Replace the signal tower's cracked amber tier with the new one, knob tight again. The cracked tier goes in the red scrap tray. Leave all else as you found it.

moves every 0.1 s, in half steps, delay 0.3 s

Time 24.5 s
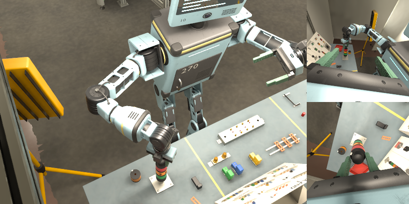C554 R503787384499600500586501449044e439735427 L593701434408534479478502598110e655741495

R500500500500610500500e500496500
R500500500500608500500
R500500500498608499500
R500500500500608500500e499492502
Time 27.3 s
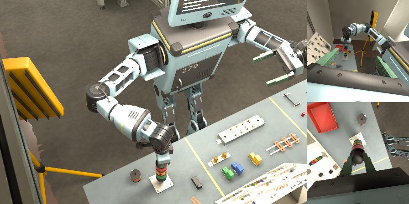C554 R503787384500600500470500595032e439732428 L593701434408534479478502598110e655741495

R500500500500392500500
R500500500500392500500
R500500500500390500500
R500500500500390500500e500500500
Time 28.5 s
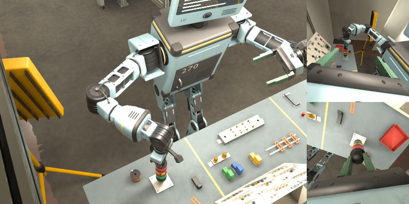C554 R503787384500600500465500406032e439734428 L593701434408534479478502598110e655741495

R500500500500390500500e500500500
R500500500500392500500
R500500500500390500500
R500500500500390500500
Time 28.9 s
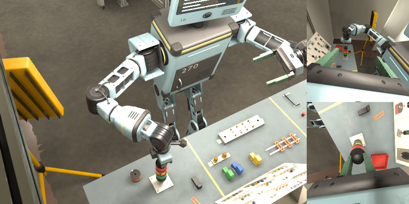C554 R503787385500600500546500411032e439735428 L593701434408534479478502598110e655741495

R500500500500390500500e500498500
R500500500500392500500
R500500500500392500500
R500500500500390500500
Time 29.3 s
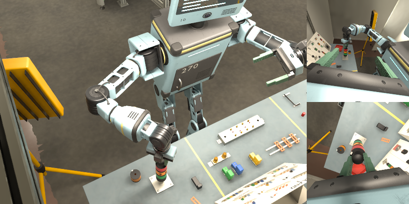C554 R503787385500600500597500475032e439736428 L593701434408534479478502598110e655741495

R500500500500392500500e500498500
R500500500500416500500
R500500500500460500500
R500500500500490500500
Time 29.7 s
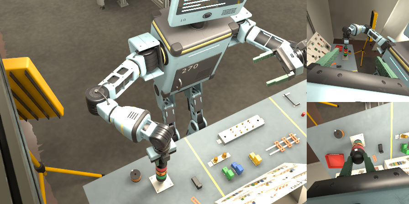C554 R503787385500600500584500554032e439736427 L593701434408534479478502598110e655741495

hold
hold
R500500500500500500514
R500500500500500500512
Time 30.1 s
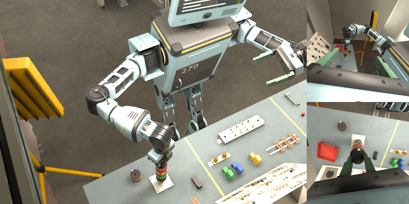C554 R503787385500600500566500576032e439736428 L593701434408534479478502598110e655741495

hold
hold
R500500500500526500500
R500500500500570500500
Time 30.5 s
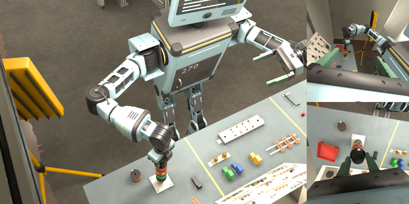C554 R503787385500600500565500576044e439736427 L593701434408534479478502598110e655741495

R500500500500598500500
R500500500500608500500e500496500
R500500500500608500500
R500500500500608500500
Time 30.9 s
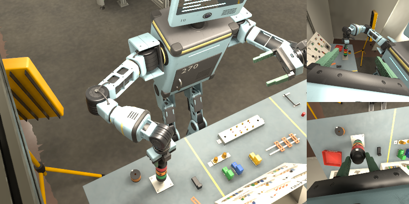C554 R503787385500600500587500548044e439736427 L593701434408534479478502598110e655741495

R500500500500608500500e499494502
R500500500500610500500
R500498500500610500500
R500502500500608500500
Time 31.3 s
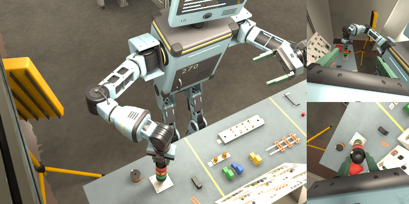C554 R503787385500600500595500468044e439736427 L593701434408534479478502598110e655741495

R501500498500610500500e499492502
R500500500500610500500
R500498500500610500500
R500502500500608500500
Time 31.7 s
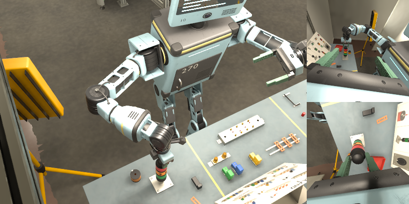C554 R503787385500600500541500409044e439735427 L593701434408534479478502598110e655741495

R500500500500608500500
R500500500500608500500e500496500
R500500500500610500500
R500500500500608500500
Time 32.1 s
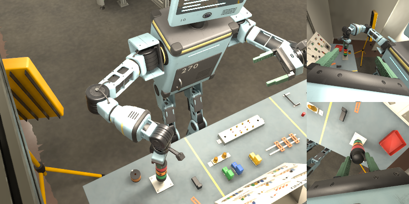C554 R503787384500600500459500409044e439734428 L593701434408534479478502598110e655741495

R500498500500608500500e499492502
R500500500500610500500
R500500500500610500500
R500502500500608500500
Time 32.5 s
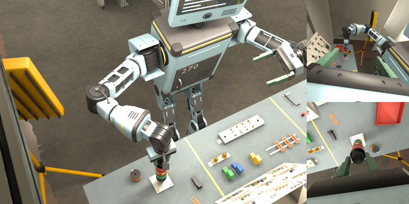C554 R503787384500600500405500469044e439734428 L593701434408534479478502598110e655741495

R500500500500608500500e502492501
R500500500502610501500
R500498500502610501500
R500502500500610500500
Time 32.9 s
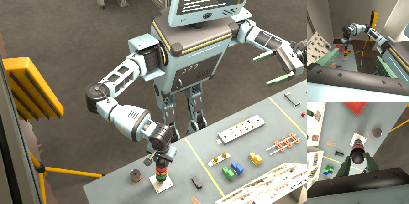C554 R503787384500600500413500549044e439733428 L593701434408534479478502598110e655741495

R500500500499584502500
R500500500500540500500
hold
hold
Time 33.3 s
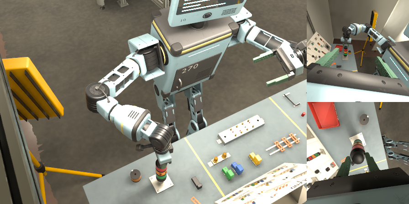C554 R503787384500600500476500597044e439732428 L593701434408534479478502598110e655741495

R500500500500498500460
R500500500500500500460
R500500500500500500460
hold
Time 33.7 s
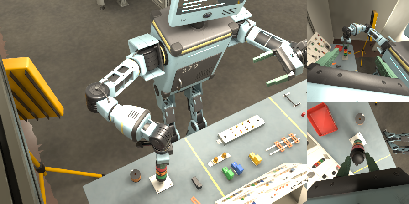C554 R503787384500600500485500599044e439733428 L593701434408534479478502598110e655741495

R500500500500474500500
R500500500500430500500e502496499
R500500500500402500500
R500500500500394500500
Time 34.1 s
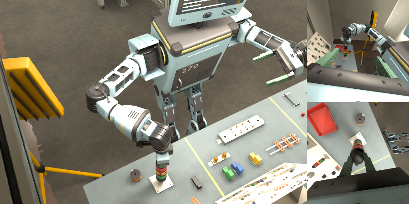C554 R503787384500600500483500598032e439733428 L593701434408534479478502598110e655741495

R500500500500392500500
R500500500500392500500e500500500
R500500500500392500500
R500500500500392500500
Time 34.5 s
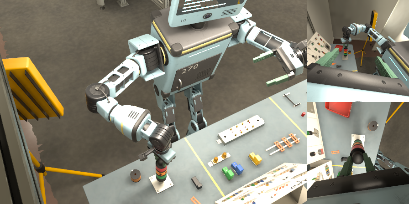C554 R503787384500600500421500561032e439733428 L593701434408534479478502598110e655741495

R500500500500390500500e500500500
R500500500500390500500
R500500500500390500500
R500500500500390500500
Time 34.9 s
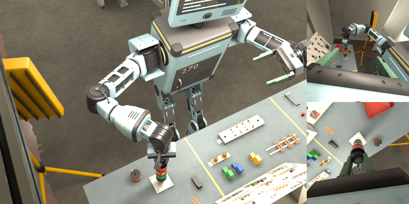C554 R503787384500600500401500483032e439734428 L593701434408534479478502598110e655741495

R500500500500392500500e500500500
R500500500501390498500
R500500500501390498500
R500500500500392500500e500500500
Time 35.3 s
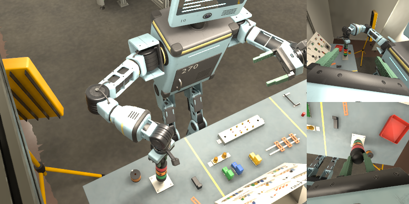C554 R503787384499600500446500416032e439734427 L593701434408534479478502598110e655741495

R500500500500390500500
R500500500501390498500
R500500500500392500500
R500500500500392500500e500498500
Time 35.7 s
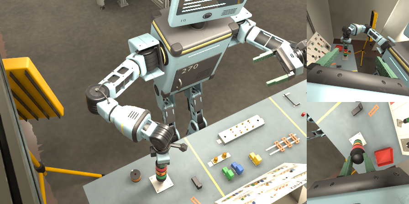C554 R503787384500600500526500404032e439734428 L593701434408534479478502598110e655741495

R500500500500392500500
R500500500500390500500
R500500500500392500500
R500500500500392500500e500500500
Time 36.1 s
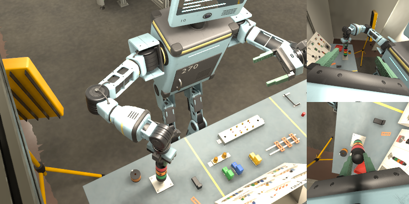C554 R503787385500600500589500455032e439735428 L593701434408534479478502598110e655741495

R500500500500390500500
R500500500500390500500
R500500500500416500500
R500500500500460500500
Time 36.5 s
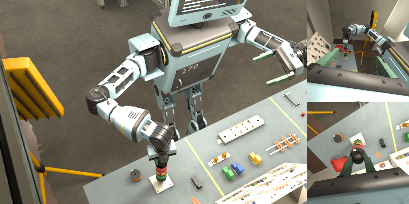C554 R503787385500600500594500535032e439736427 L593701434408534479478502598110e655741495

hold
hold
R500500500500500500514
R500500500500500500512
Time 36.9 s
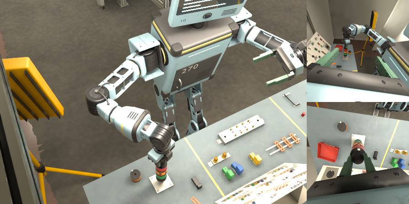C554 R503787384500600500566500575032e439736427 L593701434408534479478502598110e655741495

hold
hold
R500500500500508500500
R500500500500544500500e499492502
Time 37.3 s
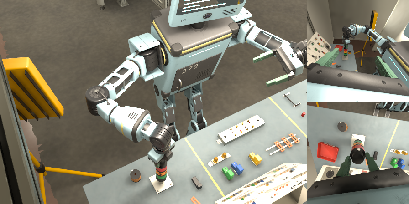C554 R503787384500600500566500575044e439736427 L593701434408534479478502598110e655741495

R500500500500582500500
R500498500500598500500
R500502500500602500500
R500500500500600500500e499492502
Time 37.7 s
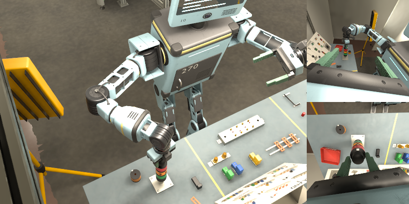C554 R503787384500600500581500558044e439736427 L593701434408534479478502598110e655741495

R500500500500602500500
R500498500500604500500
R500502500500602500500
R500500500500602500500
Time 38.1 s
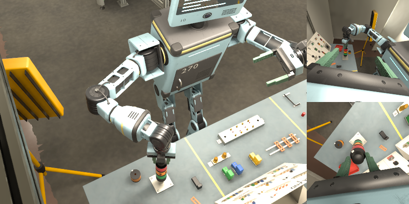C554 R503787384500600500599500485044e439735428 L593701434408534479478502598110e655741495

R500500500500600500500e500496500
R500500500500602500500
R500500500500602500500
R500500500500602500500e499494502
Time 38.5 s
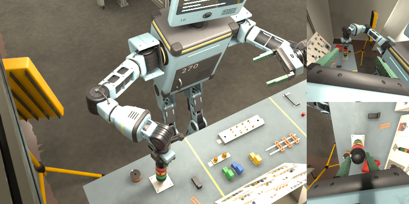C554 R503787384500600500559500419044e439735427 L593701434408534479478502598110e655741495

R500500500500602500500
R500498500500602500500
R500502500500602500500
R500500500500602500500e500496500
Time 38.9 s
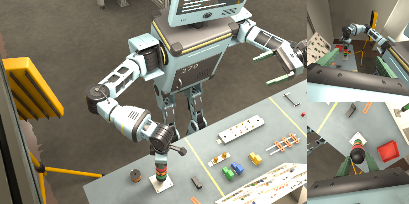C554 R503787384500600500486500401044e439734428 L593701434408534479478502598110e655741495

R500500500500600500500
R500498500500600500500
R500498500500602500500
R500502500500602500500e502492501
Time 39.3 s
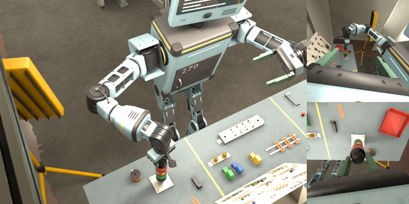C554 R503787384500600500420500440044e439734428 L593701434408534479478502598110e655741495

R500502500499602502500
R500498500500602500500
R500500500500600500500
R500500500500602500500
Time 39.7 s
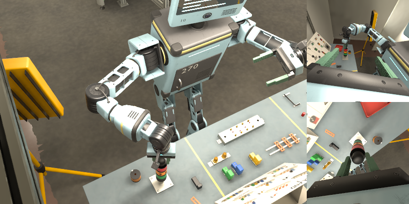C554 R503787384500600500401500513044e439733428 L593701434408534479478502598110e655741495

R500500500500594500500e502492501
R500500500502558501500
R500498500500520500500
hold
